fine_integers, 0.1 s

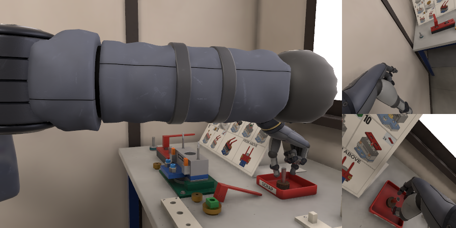R 680 -344 51, 1 0 -100, 82 -58 1, 20, tips 15 22 124, 15 72 126, 6 43 70, -10 41 62, -21 40 56. L 419 443 186, 0 0 -100, -100 0 0, 72, tips 15 12 123, 16 -105 124, 6 -44 74, -10 -40 66, -21 -39 60. Base. Camera -73 -542 308, 79 60 -15, 60 -80 0
68041,-34364,5091,27883,14440,134,2009,1516,2233,12419,1497,7153,12575,612,4331,7032,-1018,4107,6216,-2145,3964,5606,41947,44335,18634,22210,-22212,0,7193,1512,1230,12299,1561,-10548,12382,613,-4378,7445,-995,-3981,6634,-2128,-3888,5958,0,0,0

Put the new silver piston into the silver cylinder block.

68053,-34360,5877,27881,14443,132,2050,1523,2202,12421,1491,7145,12571,612,4331,7232,-1023,4158,6380,-2145,3964,5806,42463,43843,18418,22206,-22214,-5,6637,1512,630,12499,1561,-9948,12582,611,-4377,7434,-1001,-3969,6592,-2128,-3888,5858,4,0,5
